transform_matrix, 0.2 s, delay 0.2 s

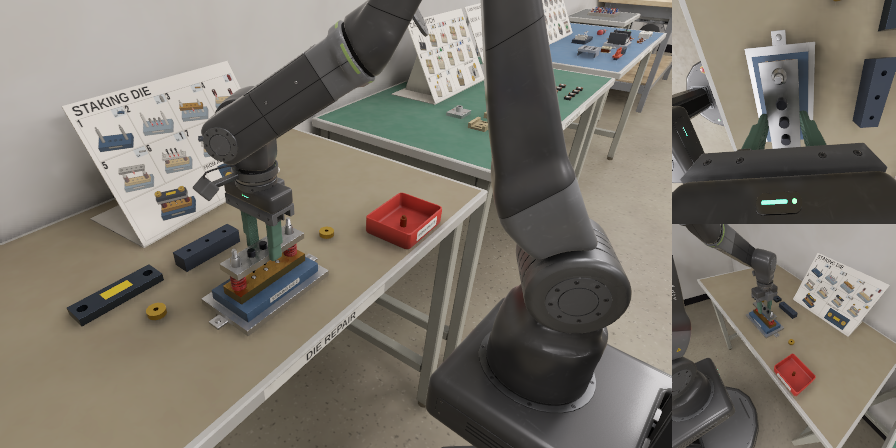R 479 174 94, -1 0 -100, 100 6 -1, 44. Base. Camera -36 546 544, 57 -61 -54, -73 -68 0
matrix: -0.062 0.998 -0.006 0.479 0.998 0.062 -0.002 0.174 -0.002 -0.006 -1.000 0.094; gripper: 0.044
base: 0.000 0.000 0.000

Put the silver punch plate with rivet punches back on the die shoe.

matrix: -0.063 0.998 -0.007 0.479 0.998 0.063 -0.003 0.173 -0.003 -0.008 -1.000 0.094; gripper: 0.058
